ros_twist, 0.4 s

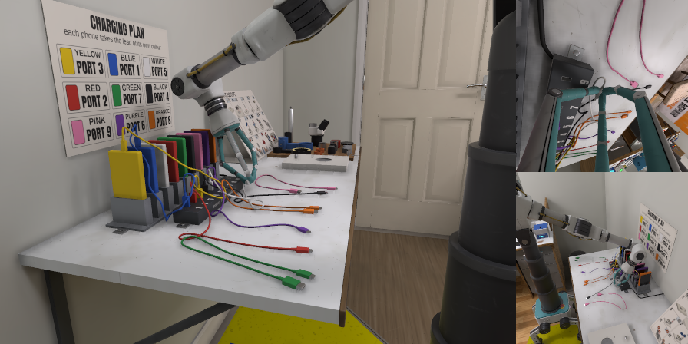R 510 -281 37, -47 9 -88, -88 9 47, 0, tips 0 -11 197, 4 2 199, -3 2 199. Base. Camera 214 562 286, 30 -92 -25, -95 -30 -2

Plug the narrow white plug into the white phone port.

twist: {linear: {x: -0.023, y: 0.001, z: 0.012}, angular: {x: 0.00, y: -0.49, z: 0.37}}
gripper: {position: 0.054}
thumb: {thumb_x: 0.000, thumb_y: 0.000, thumb_z: 0.000}
index: {index_x: 0.000, index_y: 0.000, index_z: 0.000}
middle: {middle_x: 0.000, middle_y: 0.000, middle_z: 0.000}
cmd_vel: {linear: {x: 0.000, y: 0.000}, angular: {z: 0.000}}
